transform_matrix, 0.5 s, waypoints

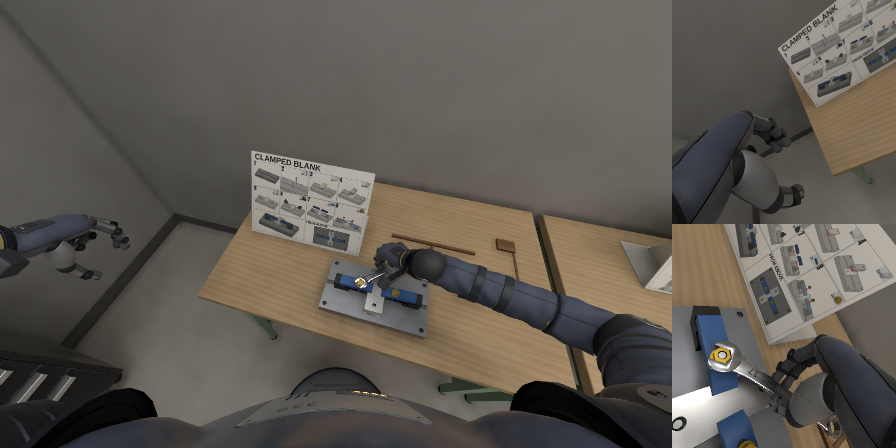R 448 -152 99, 0 -2 -100, 90 43 -1, 13, tips 16 32 124, 25 60 126, 7 59 126, -10 43 56, -22 42 51. L 352 430 364, 0 0 -100, -98 18 0, 49, tips 15 -15 124, 24 -78 125, 6 -79 125, -10 -40 66, -21 -39 60. Base. Camera 125 -1 771, 59 -1 -80, -1 -100 0
right matrix: -0.432 0.902 -0.003 0.448 0.902 0.432 -0.021 -0.152 -0.017 -0.012 -1.000 0.099; gripper: 0.013; thumb: 0.016 0.032 0.124; index: 0.025 0.060 0.126; middle: 0.007 0.059 0.126; ring: -0.010 0.043 0.056; little: -0.022 0.042 0.051
left matrix: -0.176 -0.984 0.000 0.352 -0.984 0.176 -0.003 0.430 0.003 -0.001 -1.000 0.364; gripper: 0.049; thumb: 0.015 -0.015 0.124; index: 0.024 -0.078 0.125; middle: 0.006 -0.079 0.125; ring: -0.010 -0.040 0.066; little: -0.021 -0.039 0.060
base: 0.000 0.000 0.000

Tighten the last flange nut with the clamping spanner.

right matrix: -0.142 0.990 -0.014 0.422 0.990 0.141 -0.022 -0.160 -0.020 -0.017 -1.000 0.100; gripper: 0.000; thumb: 0.019 0.045 0.120; index: 0.023 0.051 0.123; middle: 0.005 0.045 0.119; ring: -0.010 0.043 0.055
left matrix: -0.179 -0.984 0.001 0.351 -0.984 0.179 -0.004 0.429 0.004 -0.002 -1.000 0.364; index: 0.023 -0.078 0.125; middle: 0.006 -0.078 0.125; ring: -0.010 -0.041 0.066
